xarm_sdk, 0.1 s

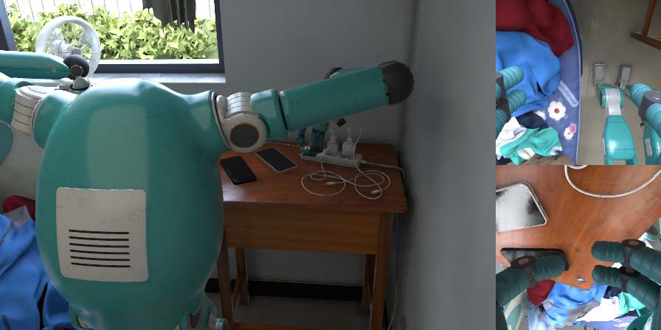R 395 -355 864, 4 40 -92, -92 -35 -19, 21, tips 0 -20 129, 12 18 130, -12 18 131. L 368 275 891, 0 0 -100, 1 -100 0, 95, tips 0 57 146, 12 -56 146, -12 -56 146. Base. Camera -945 -409 1585, 86 14 -50, 13 -99 -5
right.set_servo_cartesian([395.1, -354.7, 864.1, -168.3, 20.7, -64.8])
right.set_gripper_position(142)
right.move_thumb(0.0, -19.8, 129.2)
right.move_index(11.5, 18.3, 130.5)
right.move_middle(-11.5, 18.4, 130.6)
left.set_servo_cartesian([368.4, 275.5, 891.0, 180.0, 0.0, 0.5])
left.set_gripper_position(643)
left.move_thumb(0.0, 56.7, 145.5)
left.move_index(11.5, -55.8, 146.3)
left.move_middle(-11.5, -55.8, 146.3)
base.move(0.0, 0.0, 0.0)

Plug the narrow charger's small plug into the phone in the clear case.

right.set_servo_cartesian([392.1, -387.7, 861.3, -174.0, 13.6, -68.9])
right.move_thumb(0.0, -19.9, 129.2)
right.move_index(11.5, 18.0, 130.7)
right.move_middle(-11.5, 18.6, 130.7)
left.set_servo_cartesian([368.6, 275.6, 891.7, 180.0, 0.0, 0.5])
left.set_gripper_position(646)
left.move_thumb(0.0, 56.4, 146.3)
left.move_index(11.5, -56.2, 146.2)
left.move_middle(-11.5, -56.2, 146.2)
base.move(0.1, 0.0, 0.0)
